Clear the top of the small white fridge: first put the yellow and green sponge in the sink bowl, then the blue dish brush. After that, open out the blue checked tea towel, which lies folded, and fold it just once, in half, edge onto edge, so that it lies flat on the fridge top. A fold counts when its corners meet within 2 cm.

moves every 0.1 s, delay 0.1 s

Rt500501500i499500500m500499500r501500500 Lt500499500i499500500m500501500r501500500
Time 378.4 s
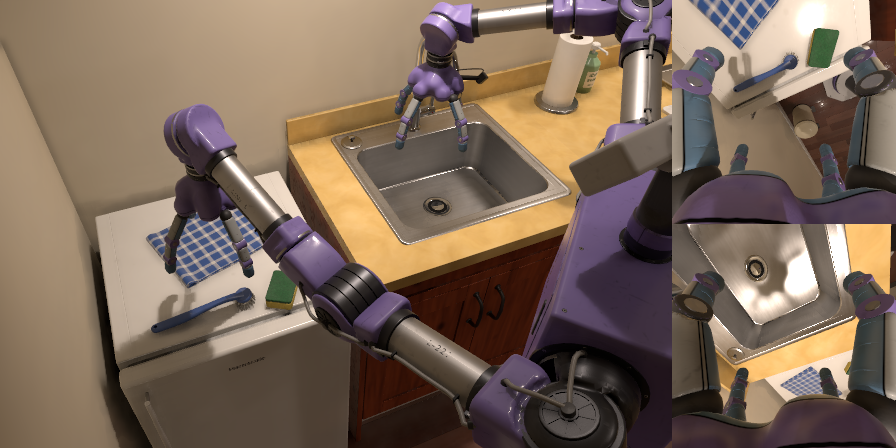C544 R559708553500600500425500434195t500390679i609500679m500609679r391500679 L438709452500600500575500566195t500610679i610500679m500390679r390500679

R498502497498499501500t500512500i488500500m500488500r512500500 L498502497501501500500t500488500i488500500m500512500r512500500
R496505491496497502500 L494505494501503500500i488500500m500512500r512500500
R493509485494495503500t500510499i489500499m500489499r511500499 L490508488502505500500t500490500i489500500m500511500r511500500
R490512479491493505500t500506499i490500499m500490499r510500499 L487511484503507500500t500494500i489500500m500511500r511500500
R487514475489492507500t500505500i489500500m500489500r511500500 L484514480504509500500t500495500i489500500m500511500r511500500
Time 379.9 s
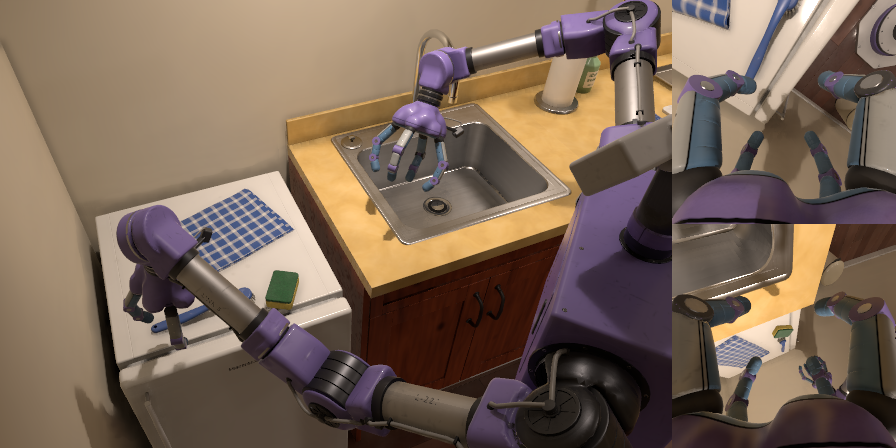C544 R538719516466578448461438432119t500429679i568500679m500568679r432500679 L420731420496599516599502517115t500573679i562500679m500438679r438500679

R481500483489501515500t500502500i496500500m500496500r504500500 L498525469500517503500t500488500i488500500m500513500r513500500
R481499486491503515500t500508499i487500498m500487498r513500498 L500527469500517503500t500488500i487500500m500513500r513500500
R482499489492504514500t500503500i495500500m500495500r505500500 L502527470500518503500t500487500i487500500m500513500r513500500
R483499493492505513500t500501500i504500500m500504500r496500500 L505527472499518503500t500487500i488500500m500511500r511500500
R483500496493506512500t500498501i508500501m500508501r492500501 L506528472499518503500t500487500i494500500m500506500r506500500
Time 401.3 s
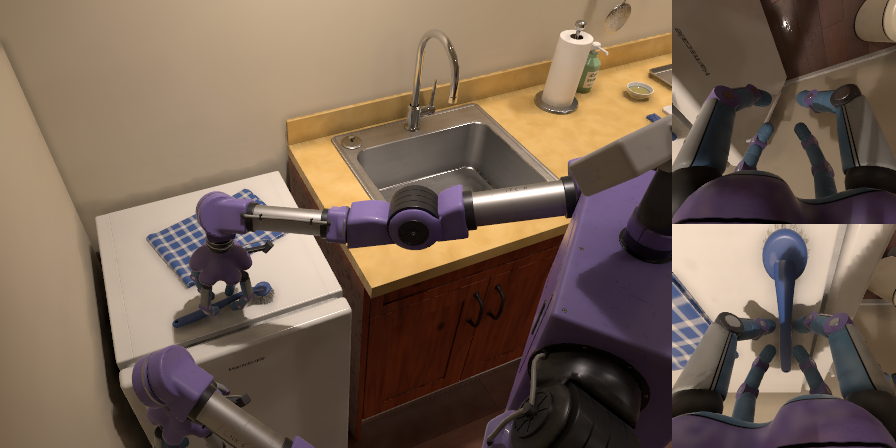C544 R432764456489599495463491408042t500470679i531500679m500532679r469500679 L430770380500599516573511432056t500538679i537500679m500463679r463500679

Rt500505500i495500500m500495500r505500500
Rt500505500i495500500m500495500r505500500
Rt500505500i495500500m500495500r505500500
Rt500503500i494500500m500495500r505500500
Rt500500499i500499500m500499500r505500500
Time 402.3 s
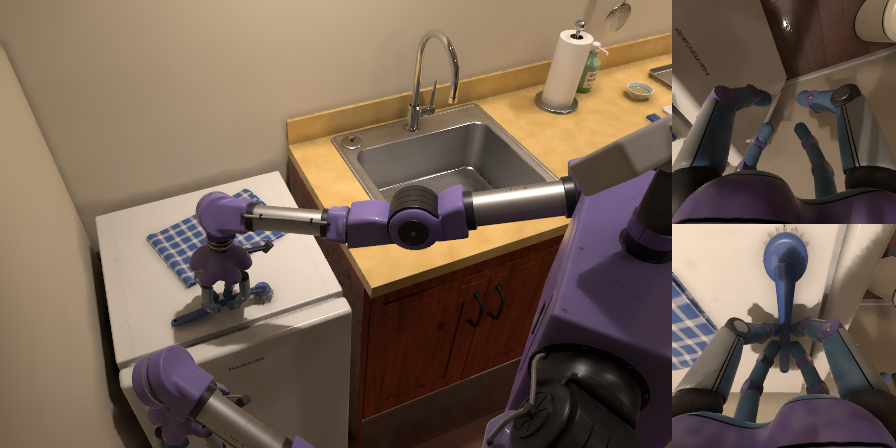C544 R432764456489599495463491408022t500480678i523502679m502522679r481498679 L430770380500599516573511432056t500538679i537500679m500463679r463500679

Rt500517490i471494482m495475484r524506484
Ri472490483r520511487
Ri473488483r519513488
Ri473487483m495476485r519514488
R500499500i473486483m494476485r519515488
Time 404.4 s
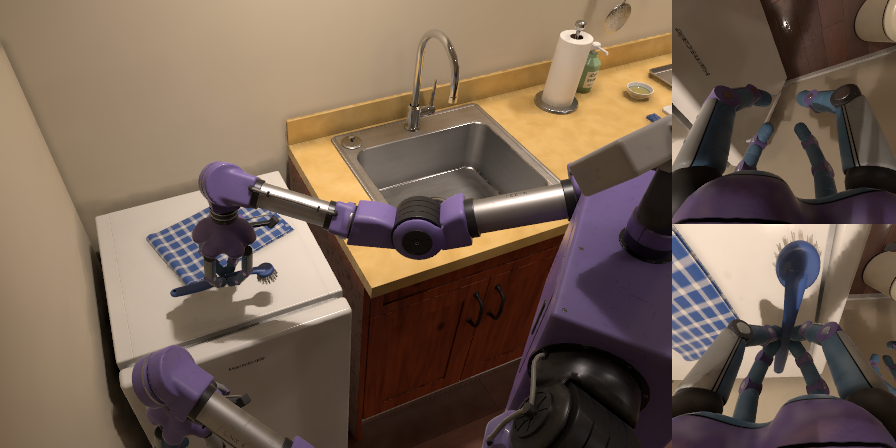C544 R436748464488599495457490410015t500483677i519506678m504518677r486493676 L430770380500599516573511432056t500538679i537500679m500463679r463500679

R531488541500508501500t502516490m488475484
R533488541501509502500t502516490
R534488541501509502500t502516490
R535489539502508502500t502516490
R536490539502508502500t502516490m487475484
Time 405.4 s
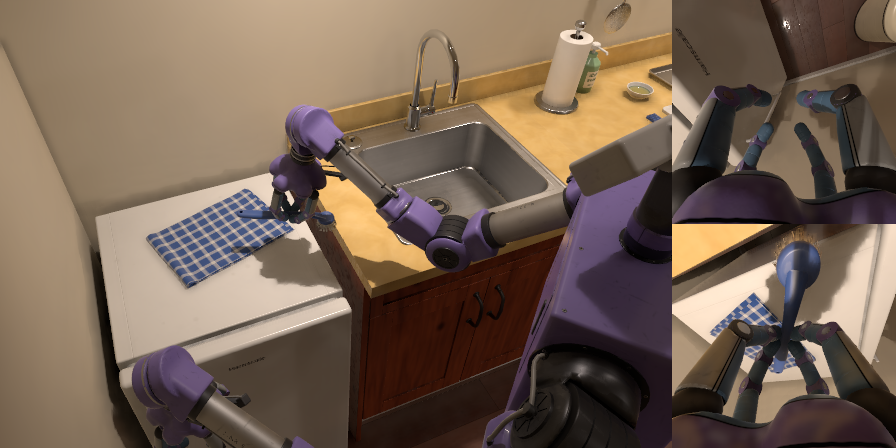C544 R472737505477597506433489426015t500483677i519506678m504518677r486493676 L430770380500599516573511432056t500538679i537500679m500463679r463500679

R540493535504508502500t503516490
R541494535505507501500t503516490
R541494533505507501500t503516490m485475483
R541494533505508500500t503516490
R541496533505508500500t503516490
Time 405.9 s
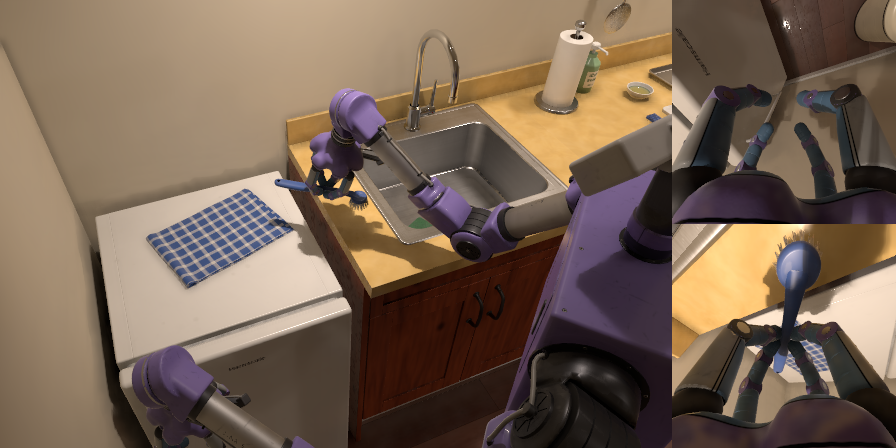C544 R494733524475595518424492436015t500483677i519506678m504518677r486493676 L430770380500599516573511432056t500538679i537500679m500463679r463500679

R541497532505508499500t503516490
R542497531505508499500t503516490m484475483
R543498531505508498500t503516490
R543501531504508497500t504516490
R542503530504508496500t504516490
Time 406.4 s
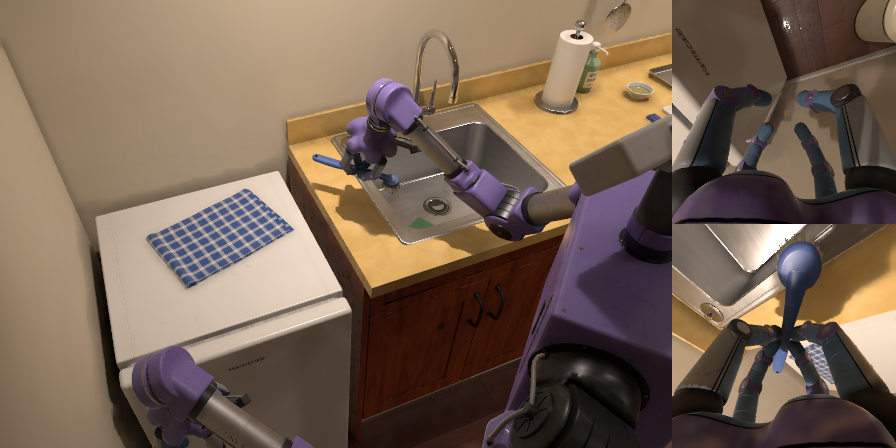C544 R517731542479593531415499447015t500483677i519506678m503518677r486493676 L430770380500599516573511432056t500538679i537500679m500463679r463500679

R542506530504508495500t504516490
R542511529502509494500t504516490m483475483
R541517528501509494500t504516490
R538524526500509494500t504516490
R536530523499508494500t504516490
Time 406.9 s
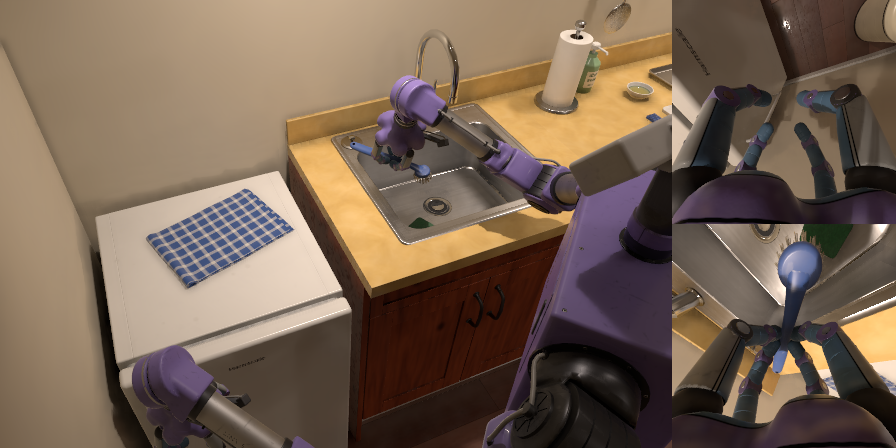C544 R542737559495592539408510463015t500483677i519506678m503518677r486493676 L430770380500599516573511432056t500538679i537500679m500463679r463500679

R532536519497508494500t504516490
R528541516496508495500t504516490i473480482
R523545512495507496500t504516490m483475482
R519548509494506497500t504516490r519521486
R514549507494507498500t504517490
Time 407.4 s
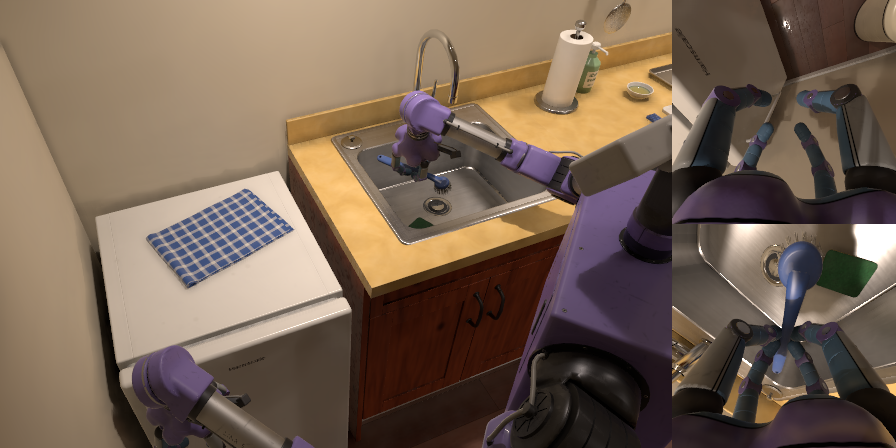C544 R556756567508594533405517475015t500483677i519506678m503518677r486493676 L430770380500599516573511432056t500538679i537500679m500463679r463500679

R511549506494507499500t504517490
R507543506495506500500t504517490
R503536505497505501500t504517490
R501528503498504501500t504517489
R500523502498503501500t504517489
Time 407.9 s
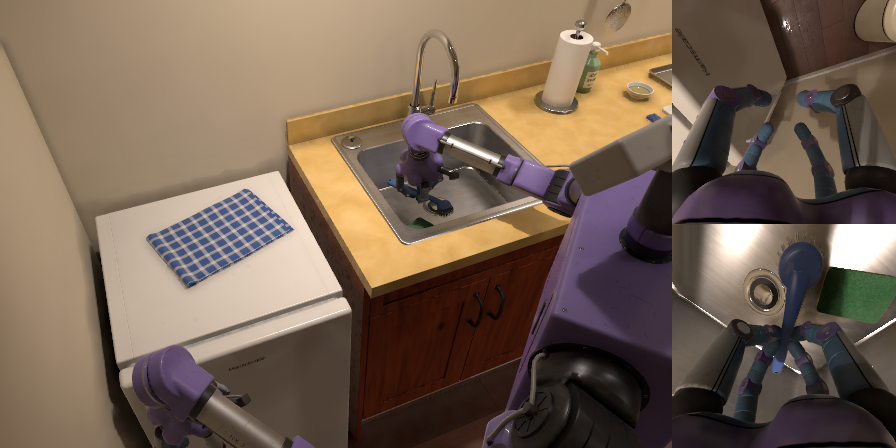C544 R562780570512597522403516484015t500483677i519506678m503518677r486493676 L430770380500599516573511432056t500538679i537500679m500463679r463500679

R500520502499503501500t504517489
R500517502499503501500t504517489
R500509501t504517490
R499503500t504517490
Rt504517489
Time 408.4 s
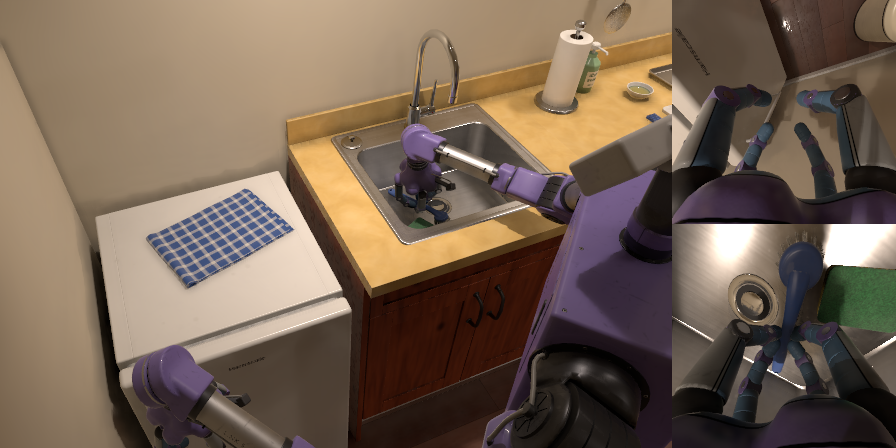C544 R562790571512598518402514489015t500483677i519506678m503518677r486493676 L430770380500599516573511432056t500538679i537500679m500463679r463500679

Rt504517489
Rt503513492i477488486m491479487r516513490
R500500500t501504498i493496497m496493497r505504498
R500502500t500499500i501500500m500501500r499500500
Rt500497500i503499500m500504500r496500500
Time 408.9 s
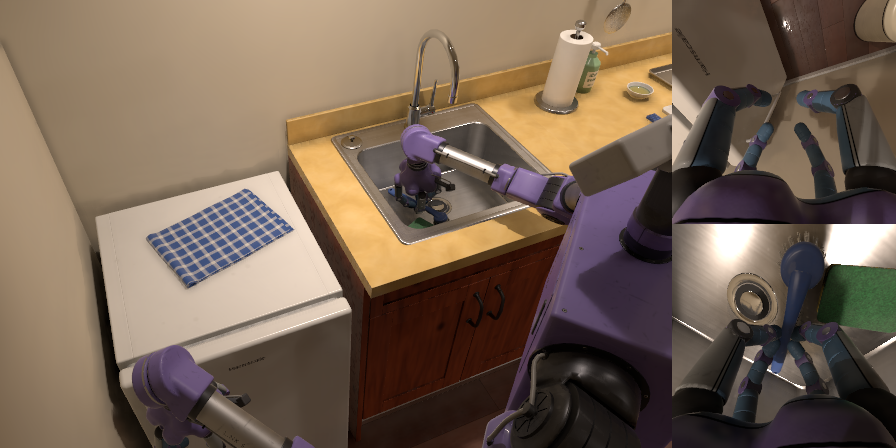C544 R562790571512598519402514489016t500482678i519507678m503518677r486492676 L430770380500599516573511432056t500538679i537500679m500463679r463500679

R500502500t500495499i505499499m500506500r494501500
Rt500482500i517495500m499520501r478504502
Rt500475501i525494500m498522502r475506503
Rt500481501i518495501
Rt500492501m498509501r489503502
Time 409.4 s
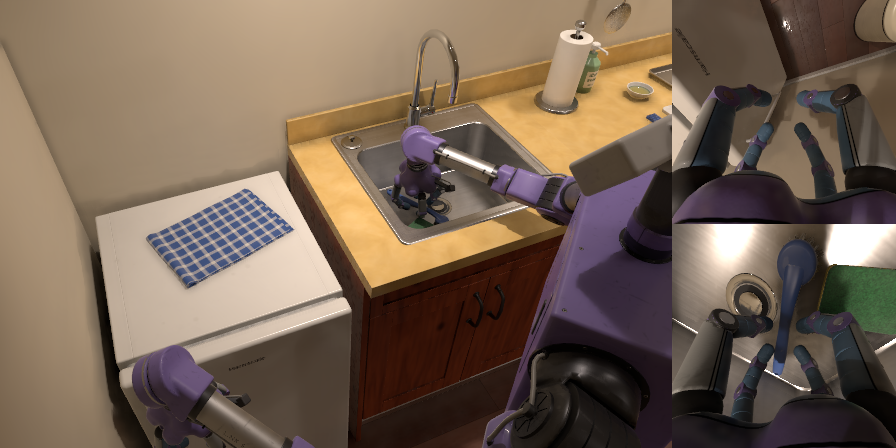C544 R562791571512598519402514489057t500460678i539502678m502537678r465497678 L430770380500599516573511432056t500538679i537500679m500463679r463500679

Ri501499501r495502501
hold
R500498501t500494500i506500500m500507500r493501500
R498490503500501502500t500482500i518500500m500519500r481501500
R496478506500503503500t500471500i529500500m500529500r471500500
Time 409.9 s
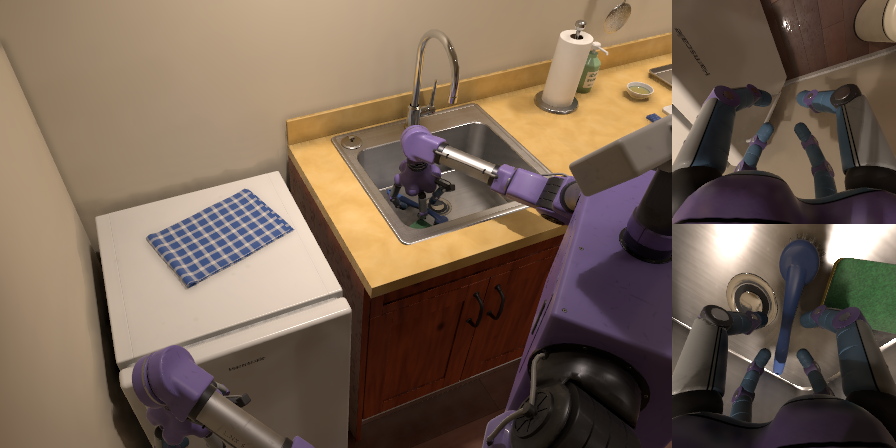C544 R562790571512598519402514489072t500453679i546500679m500545679r455500679 L430770380500599516573511432056t500538679i537500679m500463679r463500679

R494465508500504505500t500475500i526500500m500526500r474500500
R492455510500505506500
R490450509499506507500
R487449507498506508500t500499500
R483449504498506509500
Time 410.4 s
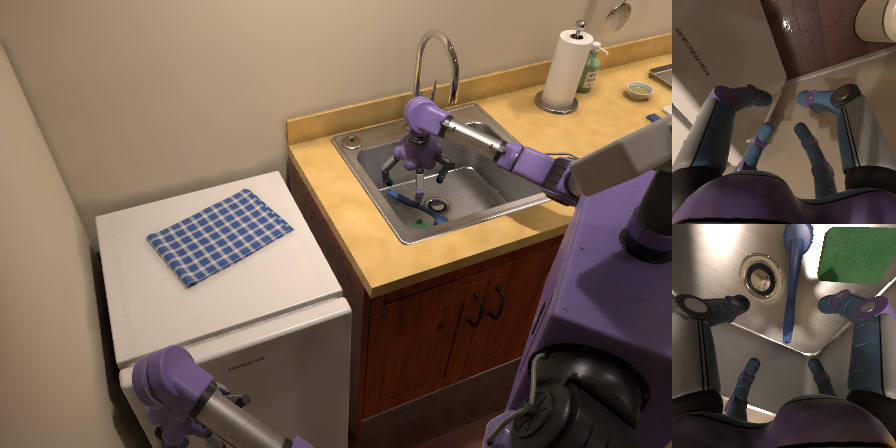C544 R557769576503598518400503498129t500425679i574500679m500574679r426500679 L430770380500599516573511432056t500538679i537500679m500463679r463500679

R478452500497505510500
R470458494496504511500
R464465488496503511500
R459472483495502512500
R456477481494502512500
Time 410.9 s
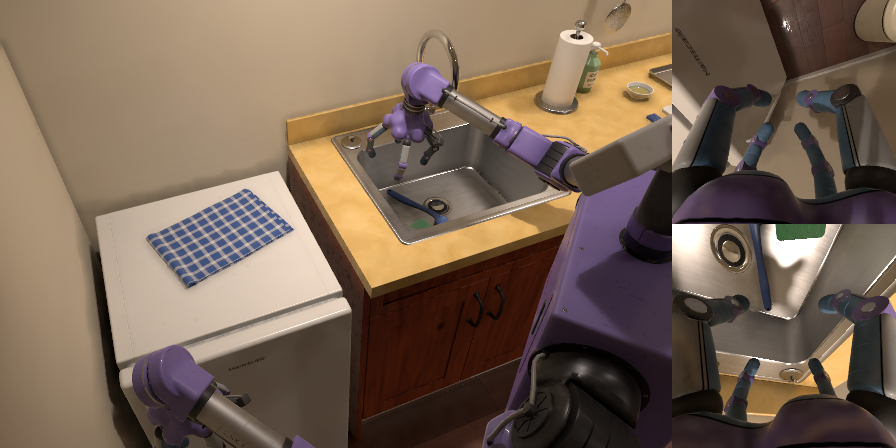C544 R541746573485598513401484506129t500425679i574500679m500574679r426500679 L430770380500599516573511432056t500538679i537500679m500463679r463500679

R454483480493501512500
R452487479493501512500
R452491478493501511500
R452494478493502510500
R451496478493502510500
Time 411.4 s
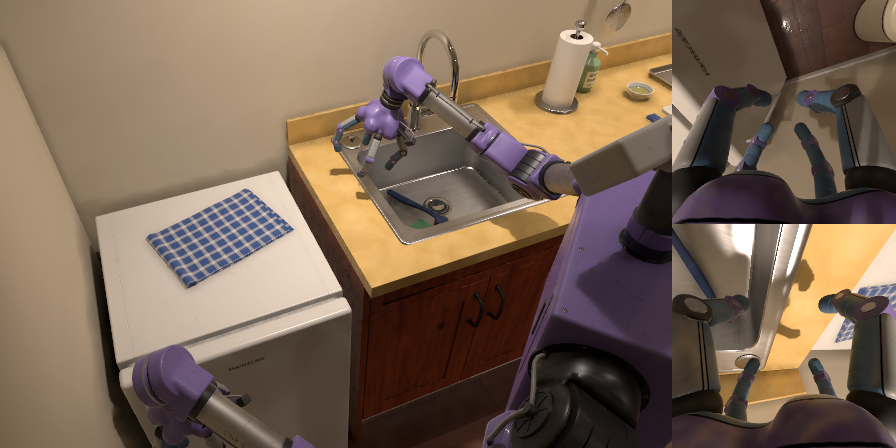C544 R516738561465594501407465512129t500425679i574500679m500574679r426500679 L430770380500599515573511432056t500538679i537500679m500463679r463500679

R451497479493501509500
R451499478493501508500
R451500478492502508500
R452502478492502507500
R451503478493502507500
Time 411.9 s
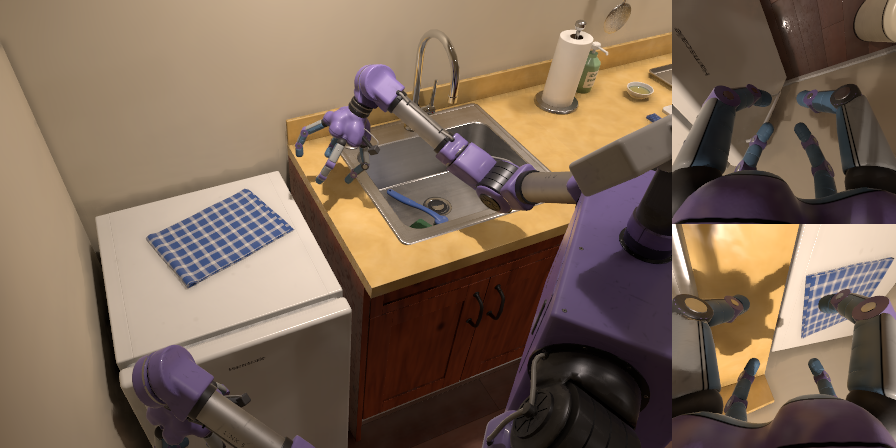C544 R486737548451586487414454522129t500425679i574500679m500574679r426500679 L430770380500599515573511432056t500538679i537500679m500463679r463500679

R451505478493503506500
R452506478493503505500
R452508478493504505500
R452509478494504505500
R453511477494504504500
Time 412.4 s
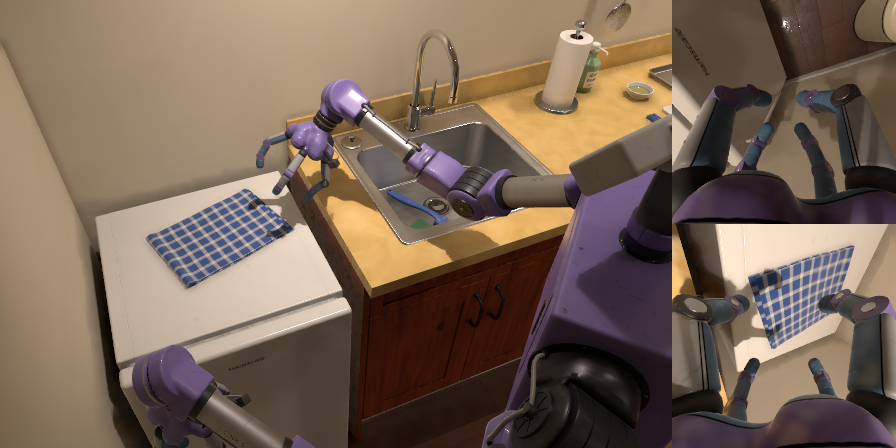C544 R462740537443580479419451532129t500425679i574500679m500574679r426500679 L430770380500599515573511432056t500538679i537500679m500463679r463500679

R453511476494504504500
R453511475494505504500
R454511475495505503500
R457511475496505503500
R462510477496505503500
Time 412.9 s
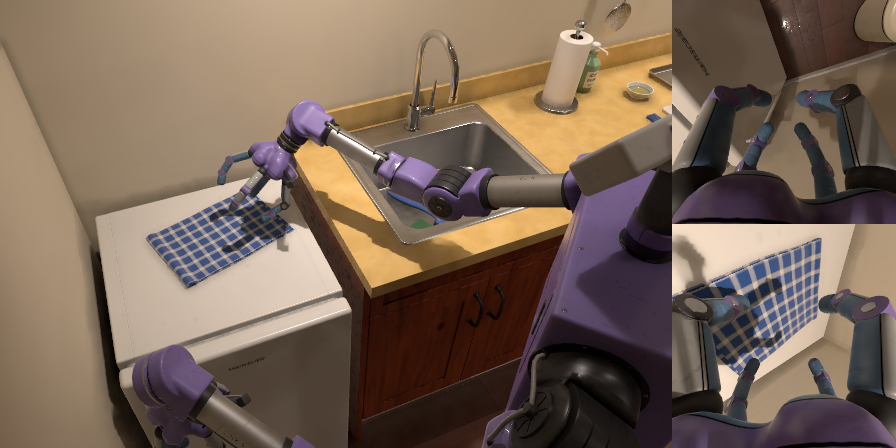C544 R437745523437574475424450543129t500425679i574500679m500574679r426500679 L430770380500599515573511432056t500538679i537500679m500463679r463500679

R471509482497505502500
R480506487499504502500
R490504493
R497502498500501500500
hold
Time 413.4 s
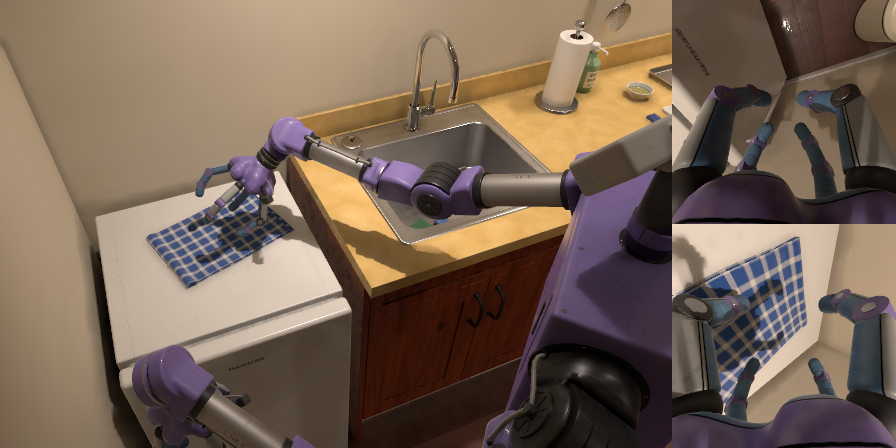C544 R425748515434571476428450549129t500425679i574500679m500574679r426500679 L430770380500599516573511432056t500538679i537500679m500463679r463500679

hold
R501501501
hold
hold
R500501501
hold
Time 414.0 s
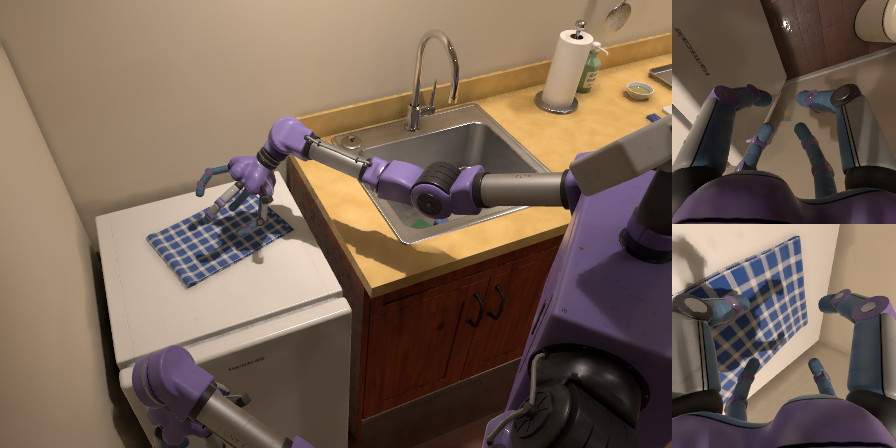C544 R425749515434571476429450549129t500425679i574500679m500574679r426500679 L430770380500599516573511432056t500538679i537500679m500463679r463500679

R500500501
hold
hold
R501510500
R501519499
R500523499
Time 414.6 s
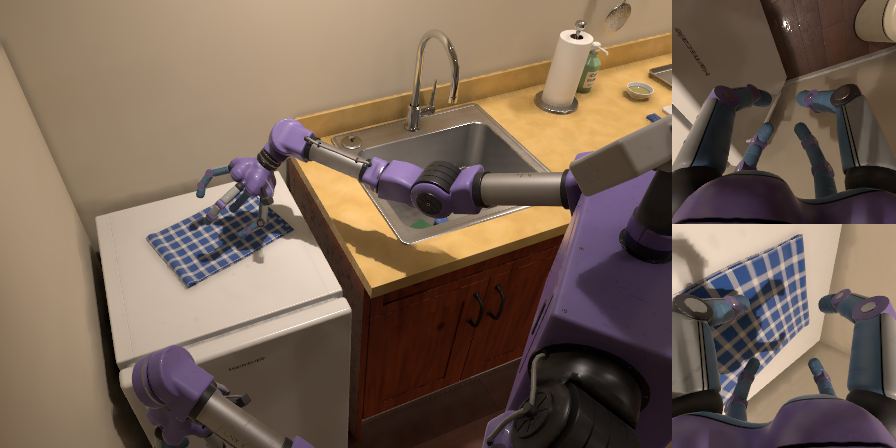C544 R425751516434571476428450549129t500425679i574500679m500574679r426500679 L430770380500599516573511432056t500538679i537500679m500463679r463500679

R500519499500500501500
R500515500
R500511501
hold
hold
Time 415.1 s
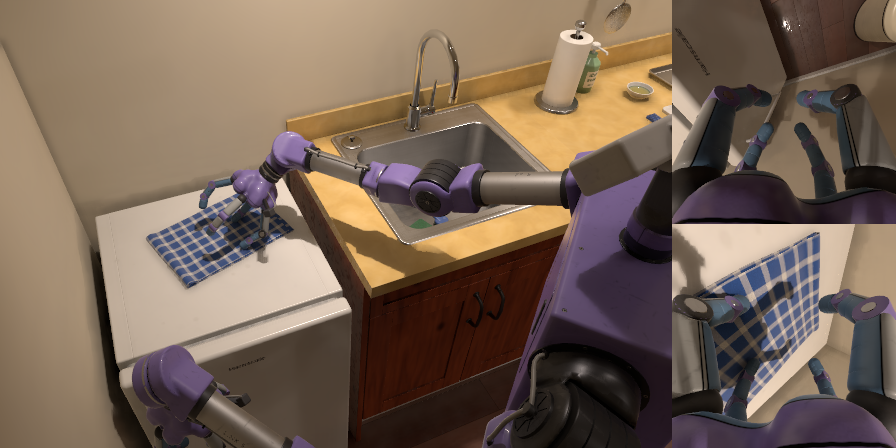C544 R425759515433570475429450549129t500426679i574500679m500574679r426500679 L430770380500599516573511432056t500538679i537500679m500463679r463500679

R500502500
Rt500499500
R500501499r499500500
R497502492501501498500
R495502485502502496500t500498500
R492502478502503495500
R492503475502503494500
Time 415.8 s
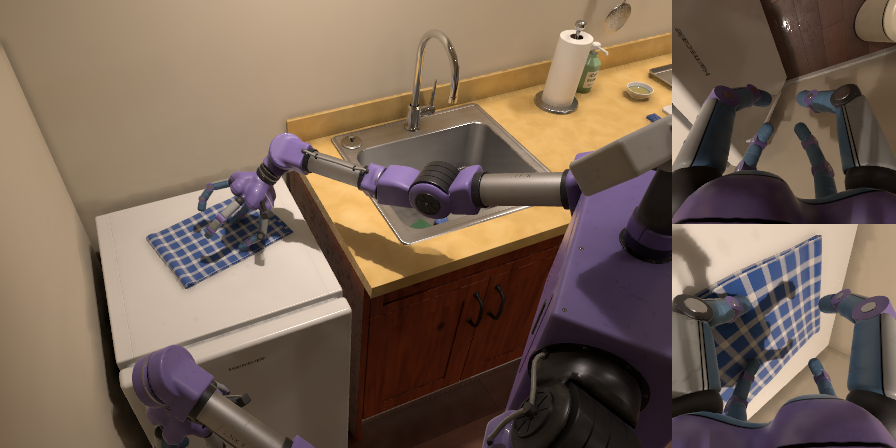C544 R424760513435573477428452550128t500426679i574500679m500574679r425500679 L430770380500599516573511432056t500538679i537500679m500463679r463500679

R492503474503503493500
R491503474503503494500
R491503474502503495500t500497500
R492503475501503495500
R493503474501503496500
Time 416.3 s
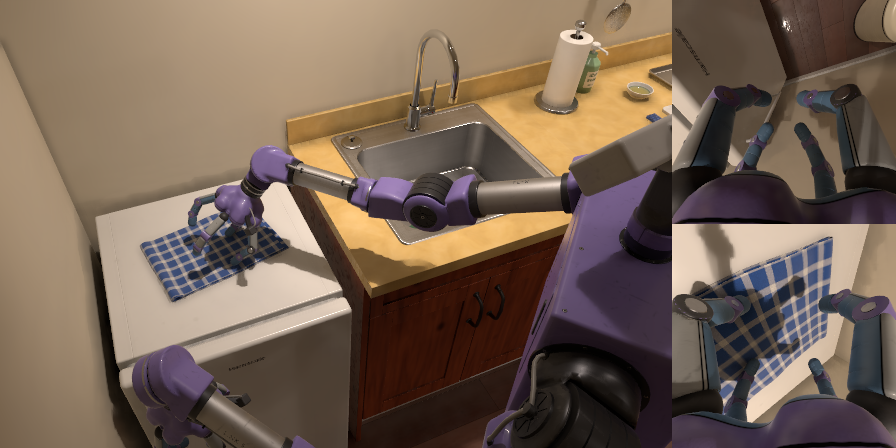C544 R420761500443580484426458552128t500426679i574500679m500574679r425500679 L430770380500599515573511432056t500538679i537500679m500463679r463500679

R493502474501504496500t500497500
R493502474501504496500r499499499
R492502474501503497500t500497500
R493502474501503498500
R493502475500503498500
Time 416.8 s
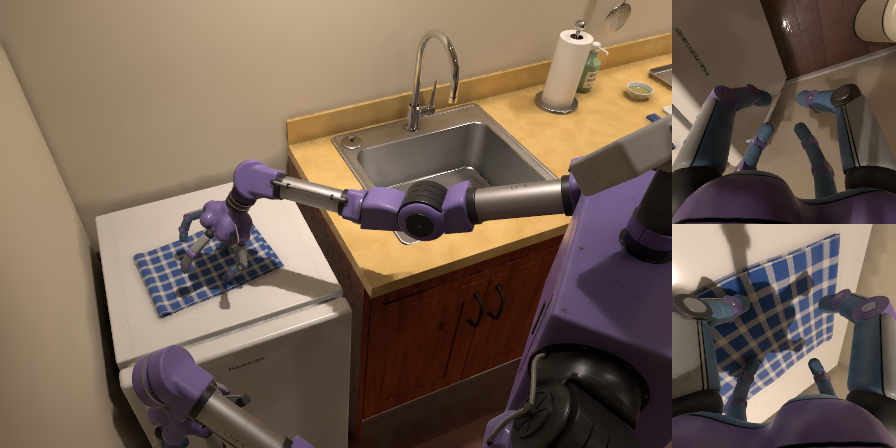C544 R417762487448585488426463556130t500425679i574500679m500574679r425500678 L430770380500599515573511432056t500538679i537500679m500463679r463500679

R493502474500503498500
R493502474501504499500r500500501
R494501474501504499500r501501501
R494501475500503499500
R493502475500503500500
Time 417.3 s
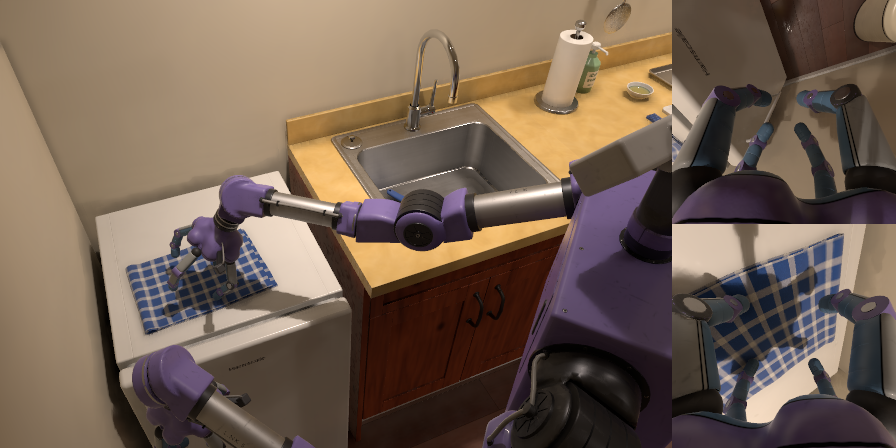C544 R413762473451587492428465560130t500425679i574500679m500574679r425499679 L430770380500599515573511432056t500538679i537500679m500463679r463500679

R493501475500503500500
R495502477500503500500t500498501
R495502481500503500500
R497501489
hold
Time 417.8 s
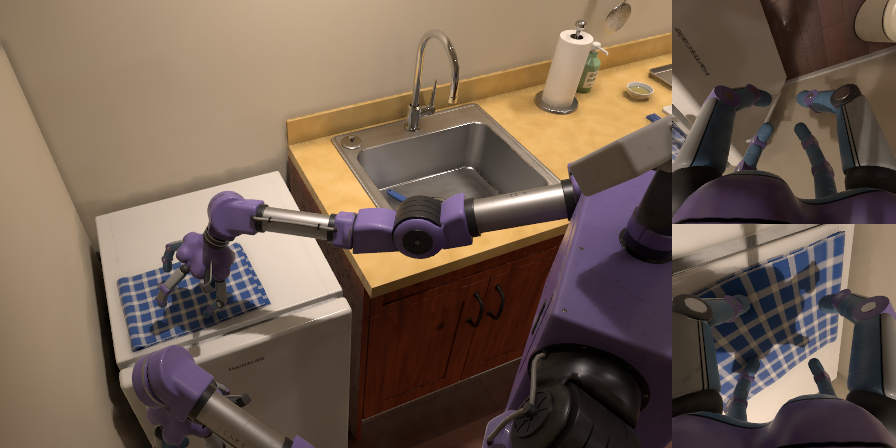C544 R410762461452587495431466564129t500425679i574500679m500574679r426500679 L430770380500599516573511432056t500538679i537500679m500463679r463500679

hold
Rt500498500
R500500500t500504500i494500500m500494500r506500500 L500500501t500503500i503500500m500496500r497500500
R499492499t500511500i488500500m500488500r512500500 L500497509501502500500
R499483500i488500500m500488500r512500500 L501494518503504500500t500502500i503500500m500497500r497500500
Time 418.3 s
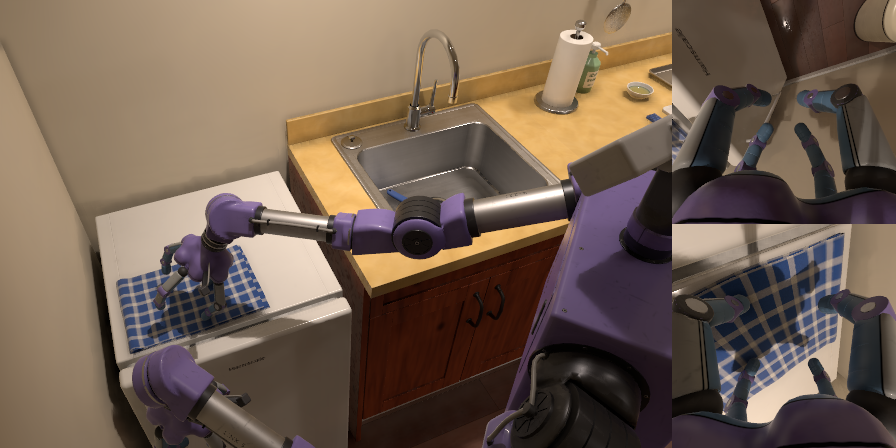C544 R410762460452588495431466564125t500427679i572500679m500572679r428500679 L430770381500599516573511432059t500540679i539500679m500461679r461500679

R505477506500497500500t500512499i488500500m500488500r512500500 L502490528504505500500
R514479513500492498500t500512499i488500500m500488500r512500500 L503488537505506500500
R522487519499488498500t500512500i488500500m500488500r512500500 L504486543506508500500
R527494522498484498500t500512500i488500500m500488500r512500500 L505486545506508500500
R531497524498482499500t500512500i488500500m500488500r512500500 L505486546506508500500
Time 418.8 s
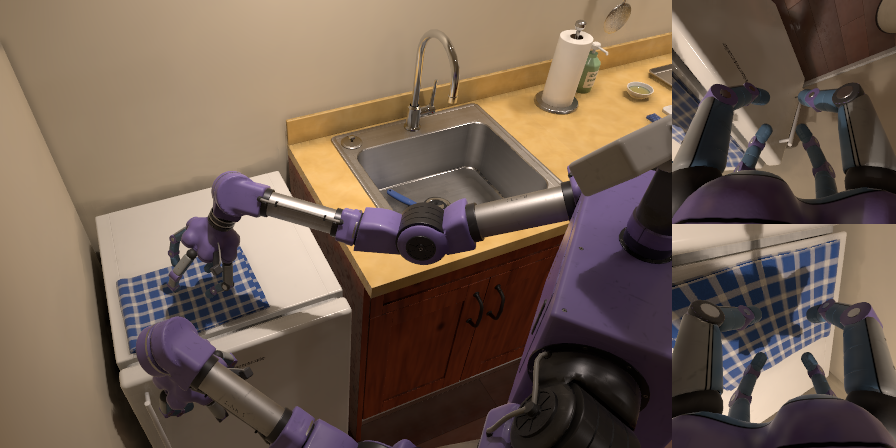C544 R418753466455588487421468552084t500448679i552500679m500551679r449500679 L432763401503597525563518425062t500541679i541500679m500459679r459500679

R532496525498482499500t500505500i496500500m500497500r503500500 L506487548506509499500
R534497524499482500500t500512496i481500494m500482494r519500494 L508489547506509499500
R535496524499482501500t500504500i495500500m500495500r505500500 L508490547506508499500
R536496523499482501500t500508497i487500496m500487496r513500496 L509492547505507499500
R536495522499482501500t500517493i476500489m500476489r524500489 L509493548505508499500
